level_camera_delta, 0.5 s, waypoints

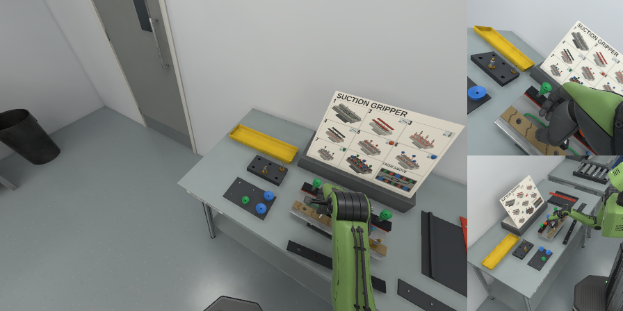R 294 600 307, 0 100 0, 43 0 90, 23, tips 16 28 124, 24 66 126, 7 66 126, -10 40 66. Base. Camera 1597, 0 74 67, 100 0 0

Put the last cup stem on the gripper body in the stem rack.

R612485426499572500501t500499500i500500500r500500500 B500500500
